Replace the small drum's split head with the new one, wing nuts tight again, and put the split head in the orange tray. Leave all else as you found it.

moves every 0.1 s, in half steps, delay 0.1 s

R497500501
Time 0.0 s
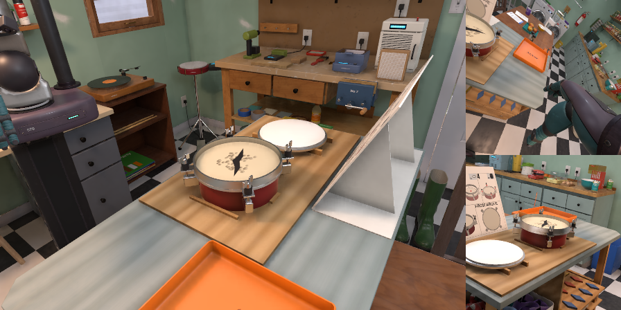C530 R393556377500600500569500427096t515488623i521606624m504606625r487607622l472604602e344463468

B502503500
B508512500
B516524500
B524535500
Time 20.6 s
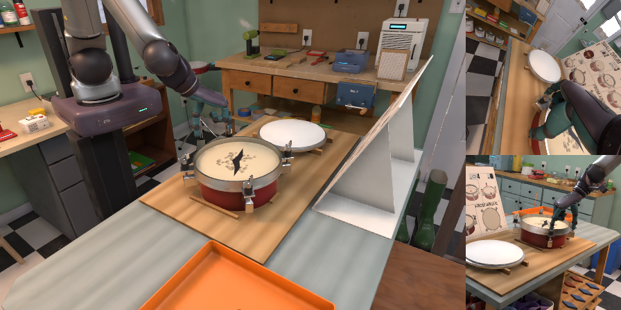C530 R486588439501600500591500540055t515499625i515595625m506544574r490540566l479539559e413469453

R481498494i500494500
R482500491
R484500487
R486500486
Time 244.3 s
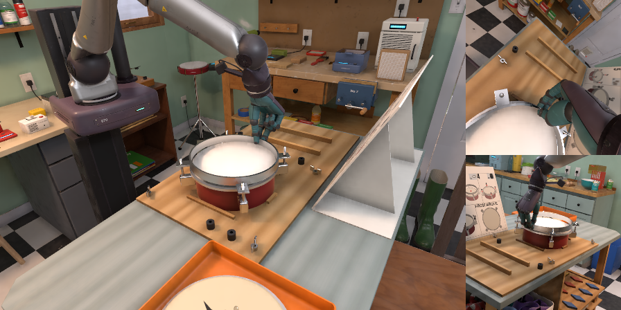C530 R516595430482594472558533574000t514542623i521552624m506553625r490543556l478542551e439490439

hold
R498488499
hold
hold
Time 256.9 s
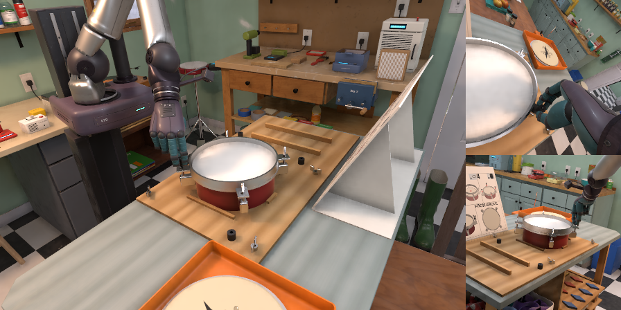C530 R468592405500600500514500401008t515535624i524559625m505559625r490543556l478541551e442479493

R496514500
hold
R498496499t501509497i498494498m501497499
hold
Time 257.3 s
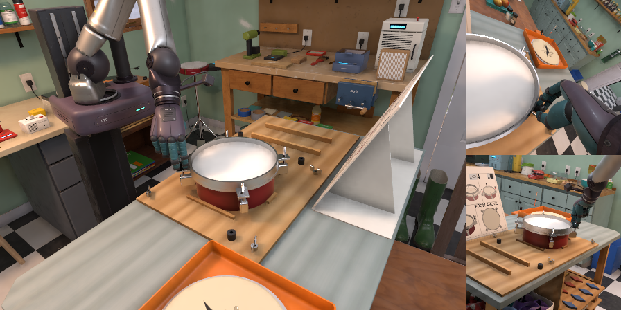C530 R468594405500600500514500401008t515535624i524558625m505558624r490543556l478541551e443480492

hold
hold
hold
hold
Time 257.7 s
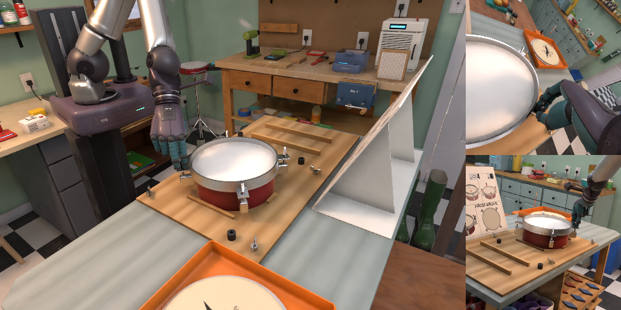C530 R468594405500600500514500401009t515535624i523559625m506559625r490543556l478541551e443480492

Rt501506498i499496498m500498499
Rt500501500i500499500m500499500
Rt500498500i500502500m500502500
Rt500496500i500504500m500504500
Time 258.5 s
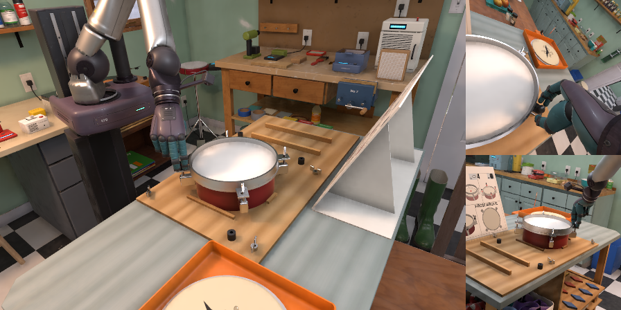C530 R468593405500600500514500401028t515525624i523568625m506569625r490540558l478541552e443480492

Rr500500503l501499506
Rr500501504
R497492501t500499500r500500504l501499504
R496476500r500500502l500500502
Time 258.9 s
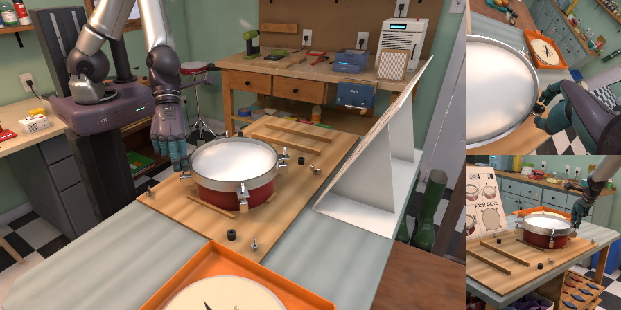C530 R468593405500600500514500401031t514524624i523570625m506570625r490540564l479539558e443480492

R494458500r500500502l500500501
R485444500
R477444499501494498500
R476460501500480500500
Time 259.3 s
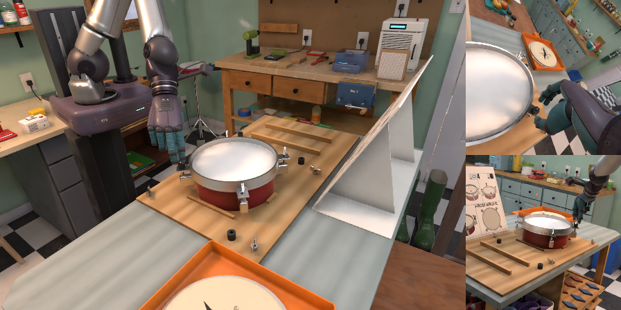C530 R467587405500600500514500401032t514523624i523570625m506570625r490540566l479539559e439478494

R477478499500466500500t501502500m500499500
R481492499500456500500t501506499i500497499m500497499r500500498l500500499
R483496500500454500500t501501500i500499500m500499500r500500499l501500500
R483496500501458498500t500498501i500501501m500501501r500500501
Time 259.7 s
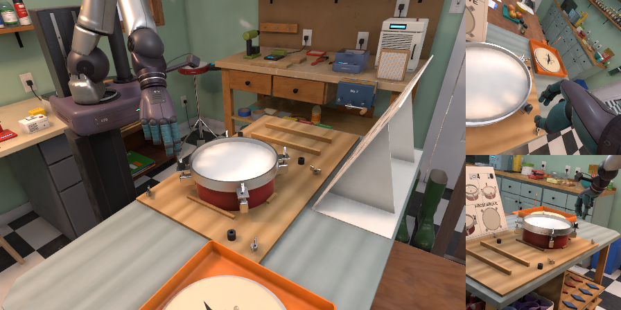C530 R463583405500600500532500405027t515527624i523568625m506569624r490540565l478539559e427471489

R486494498501462498500i500502501r500500501l500500501
R486494498500466500500
R488494497498470499500
R489496500498474499500
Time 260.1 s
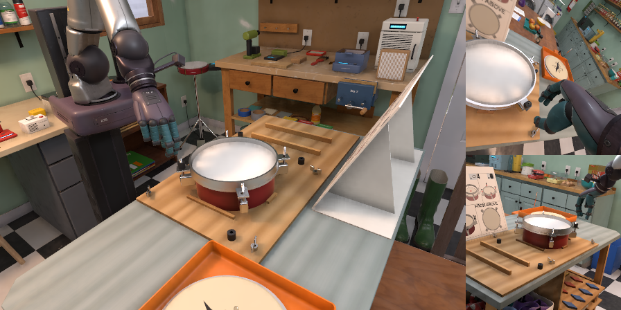C530 R461583404499600500552501415032t515523625i523570626m506570626r490540566l478539560e413466477

R489498500501476498500
R489498500501478498500e453496466
R487498499501478498500
R489498500500478500500
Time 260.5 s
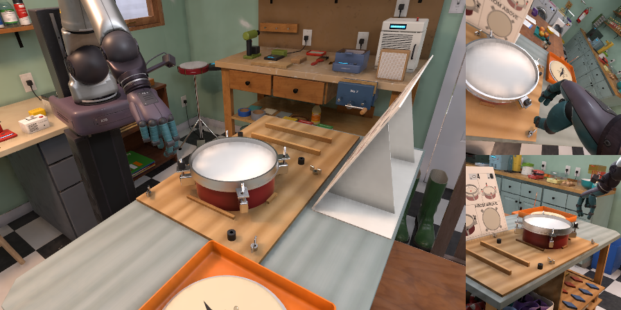C530 R460583404500600500563500423032t515523625i523570626m506570626r490540566l478539560e404465469

R487498499500476500500
R489498500500476500500t500501500i500499500m500499500
R486498498500472500500e451504465
R483498500500466500500e451506467
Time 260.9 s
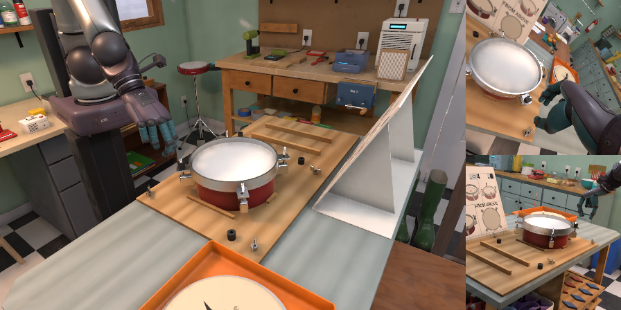C530 R458583404500600500573500432031t515524625i523570626m506570626r490540566l478539560e397465464

R479498498501460498500e448508464
R479498498499456497500e446512463
R477500497499452497500
R478500496498452499500
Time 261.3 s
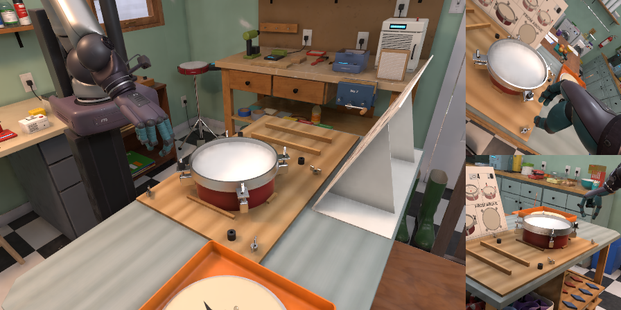C530 R455583404500600500587500450030t515524625i523569626m506569626r490540566l478539560e389466459

R477502497500452500500
R479502498500452500500
R481504499500450500500t500501500i500499500m500499500
R483506500500450500500
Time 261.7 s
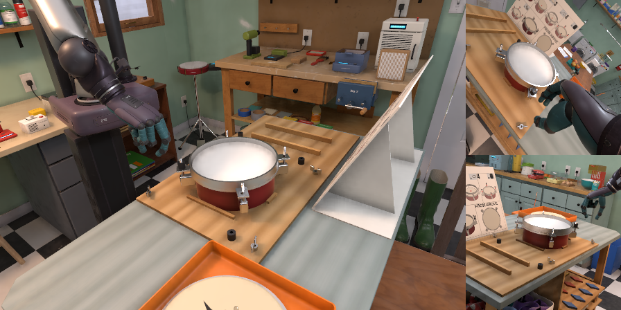C530 R452583403500600499597500476030t515524625i523569626m506569626r490540566l478539560e382469453

R483508500500450500500
R485510500502452501500
R481522499502460501500
R475540498500472500500
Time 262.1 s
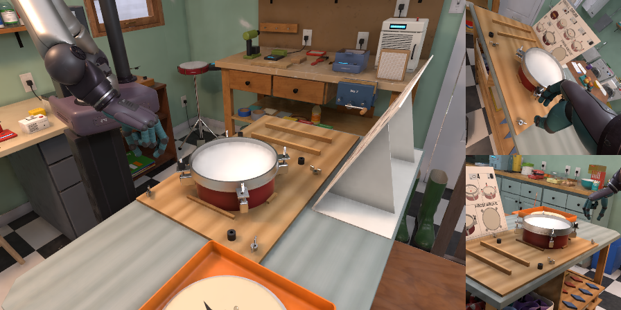C530 R449584403500600499600500505028t515525625i523568626m506568626r490540566l478539560e378472446

R475562498500484500500
R481578499
R491578501
R497562501
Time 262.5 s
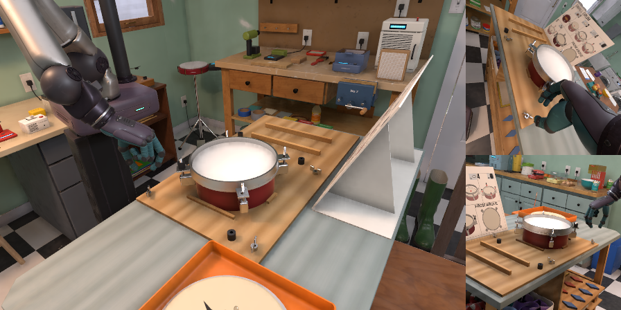C530 R446595402500600500599500514028t515525625i523568626m506568626r490540566l478539560e375478436

R499540502
R499520504
hold
hold
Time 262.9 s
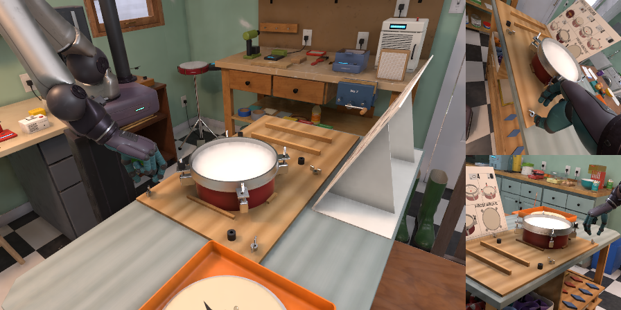C530 R446602402500600500599500514028t515525625i523568626m506568626r490540566l478539560e374483429

hold
R498514499500506500500t500501500
R498528499500514500500i500499500m500499500
R496538500500518500500
R496536500500516500500
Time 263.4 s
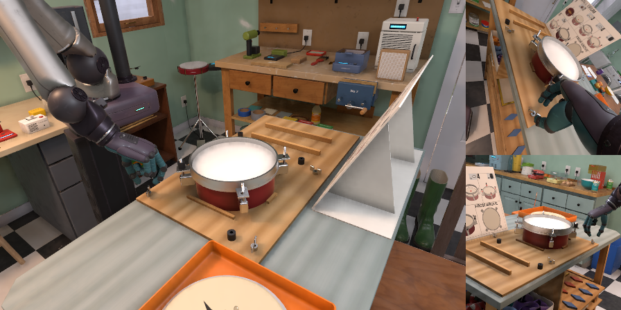C530 R446604402500600500599500511027t515526625i523568626m506568626r490540566l478539560e373484428

R496530500
R497524501
R499516502
hold
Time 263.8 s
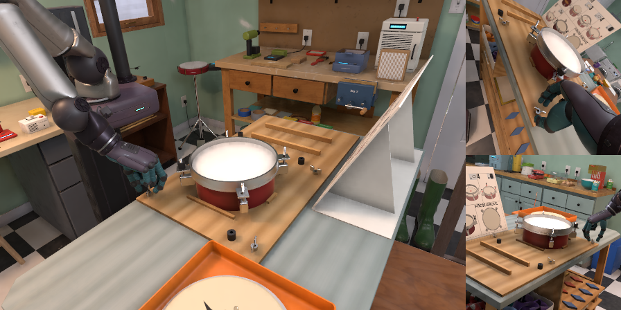C530 R445609402500600500600500505026t515526625i523567626m506567626r490540566l478539560e372488424

hold
Rt500506500i500494500m500494500
hold
Rt500506500i500494500m500494500
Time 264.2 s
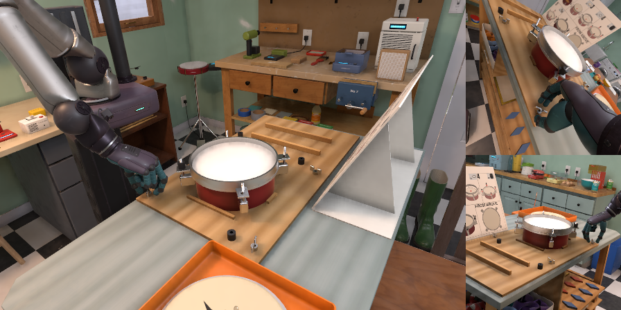C530 R445611402500600500600500505024t515527625i523566626m506566626r490540566l478539560e372489423

Rt500506500i500494500m500494500
Rt500505500i500494500m500494500
Rt500506500i500494500m500494500
Rt500506500i500494500m500494500
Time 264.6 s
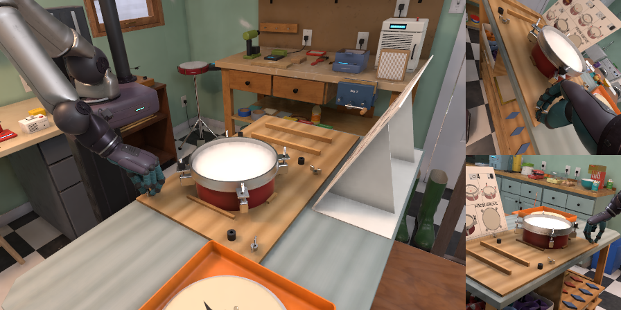C530 R445611402500600500600500505008t515535625i523558626m506558626r490540566l478539560e372489423

Rt500502499i500496499m500499499
Rt500506497m500497497r500500499l501500499
Rt500509496i499497498m499496497r500500497l501500497
Rt501511496i499496498m499495498
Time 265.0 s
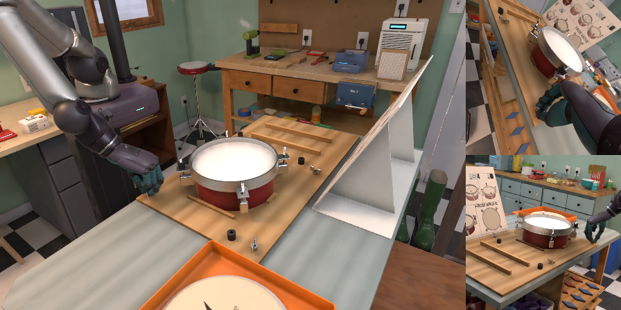C530 R445610402500600500600500505001t515538624i524553626m507555625r490540566l479539560e372489423

Rt501509497i499495498r500500497l500500497
Rt501508498m500495498r500500497l500500497
hold
Rr500500497l501501498
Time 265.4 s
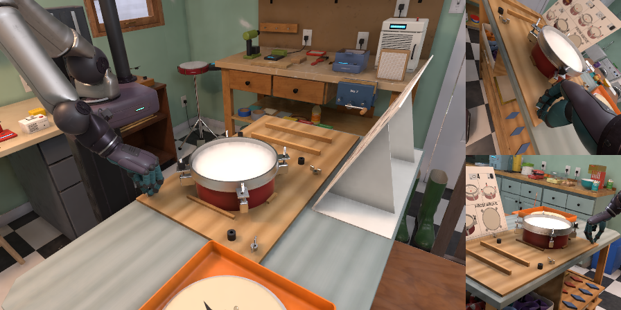C530 R445611402500600500600500505000t515540624i524553625m506554625r490540562l479539556e372489423

Rl501501498
Rr500501497l500501498
R499486502
R500464504
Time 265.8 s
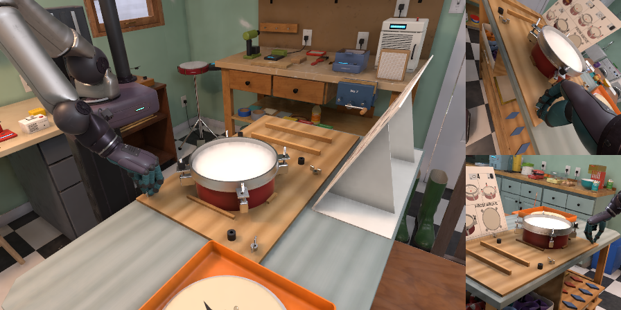C530 R445611402500600500600500505000t515540624i524553625m506554625r490541558l479540553e372489423

R500430504r499501498l500501499
R500398506
R507376505
R516370504t502508497m500494497r500502499l500501499
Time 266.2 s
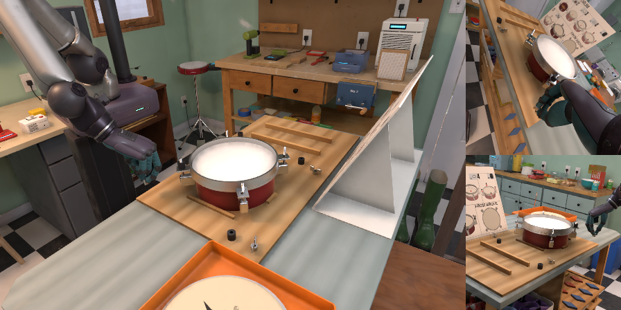C530 R445599402500600500600500504000t515540624i524553625m506554625r490542556l478541552e373482431

R542388504501494498500t502509497i498494498
R577420507501484498500t502511496m499493496
R600456508501478498500i498493497
R607482508500476500500t501509497i499494498m499494497
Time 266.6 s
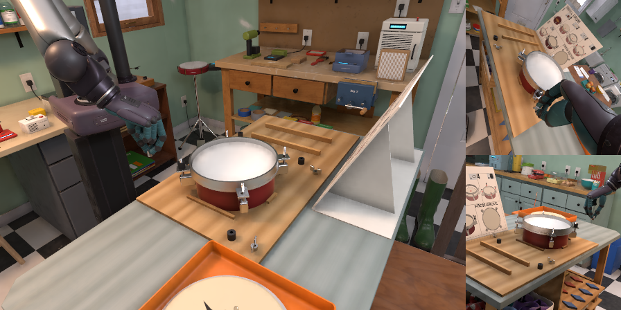C530 R453581403500600500600500509000t515540624i523553625m506554625r490543556l478542551e378472445

R586502506500482500500t502507498i499495498m500495498
R554518505500488500500i499496498
R527522502t502508497i499495498
R508518501i499496498
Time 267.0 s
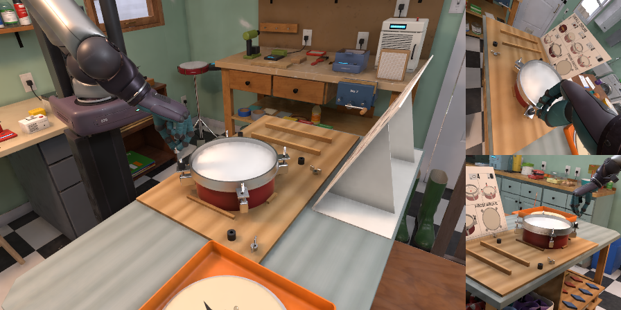C530 R467582404500600500598500519000t516540624i523553625m506554625r490543556l478542551e385475438

hold
hold
hold
Rt501507498
hold
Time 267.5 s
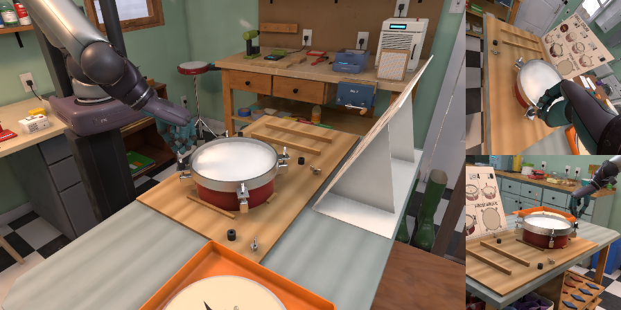C530 R468584404500600500598500520000t516540624i523553625m506554625r490543556l478542551e386477435

R499504502
R500508504
R500512504
R499514502
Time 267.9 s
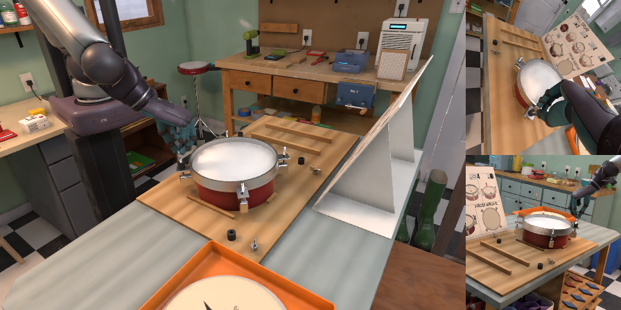C530 R468584404500600500598500520000t516540624i523553625m506553625r490543556l478542551e386477435

R499514502
R499514502
R499510502
hold
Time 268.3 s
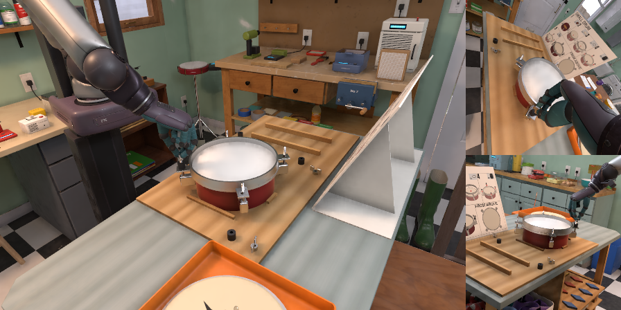C530 R468587404500600500598500520000t516540624i523553625m506553625r490543556l478542551e386478433

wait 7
Rt500507498i500497499m499496498
Rt499498500i500507502m499493494
Rt499481503i499524504m498487480r500499502l501499501
Rt498460502i495543501m499487463r500497503
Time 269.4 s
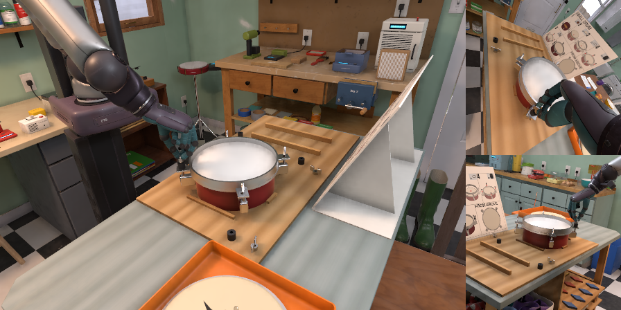C530 R468588404500600500598500520000t515540624i524554625m506554625r490543556l478542551e386478432

Rt498459501i492543497m500490459r500499505l501499503
Rt501467497m501498468r500498508l500498504
Rt502481496i496512496m501501488
Rm501501496r500499505l501498504
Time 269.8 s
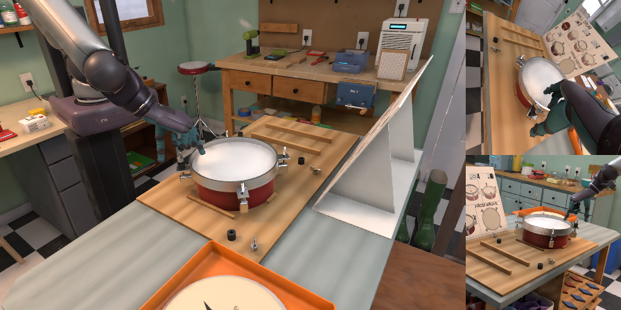C530 R468588404500600500598500520059t514498626i516602625m506541581r490541561l479541554e386478432

Rm500501497
Ri500503499
Rl500500502
hold
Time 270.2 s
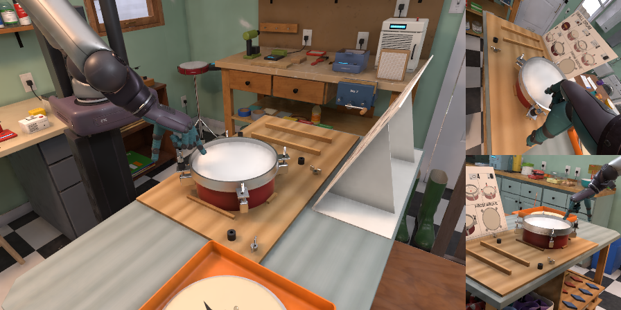C530 R468588404500600500598500520070t515488623i515602625m506543575r490540566l479539558e386478432

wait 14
Rt500506501i500497501
R494498500t500510501i500495501
R491498496i500495501
R487498495t500506501i500497500
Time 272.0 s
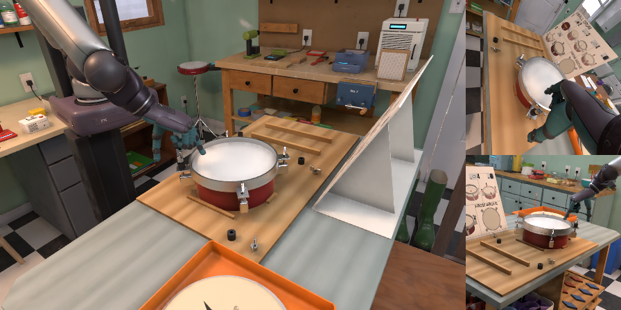C530 R468588404500600500598500520061t516495624i515598626m506543575r490540566l479539559e386478432

R485500494
R485500494
R485500494
R485500494
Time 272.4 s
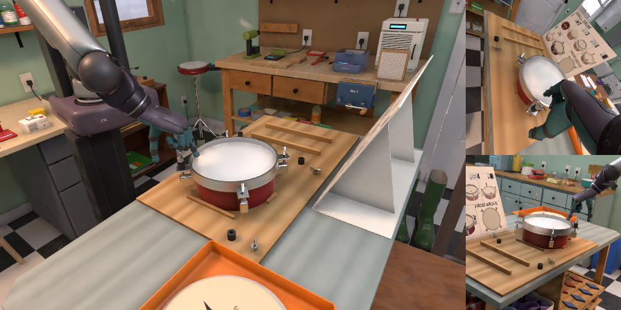C530 R466588403500600500598500520054t516499625i515593627m506543575r490540566l479539559e385479432

R486500492
R486500492t500502500m500500499r500500499
R486500492t499500499i499507498m501500500
R485500494i499504498
